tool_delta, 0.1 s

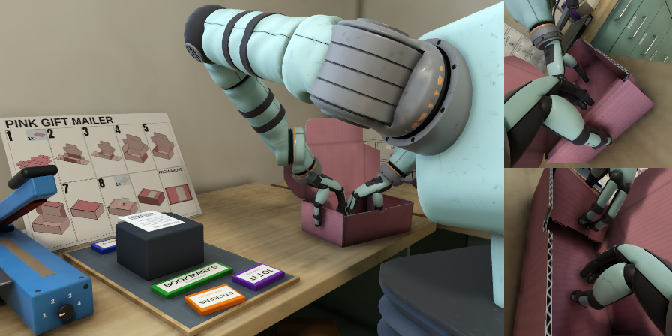R 271 301 976, -4 100 6, -99 -5 13, 23, tips 13 22 105, 18 57 105, 3 57 105. L 176 273 909, 5 99 9, -85 9 -52, 47, tips 13 -7 105, 18 -65 105, 3 -68 105. Base. Camera 1118, 0 17 98, 100 -1 0

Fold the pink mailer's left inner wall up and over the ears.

R501499506500500500505t502496501i500500500m500500500 L499498497504500500496t500498500i500503500m500503499 B500500500
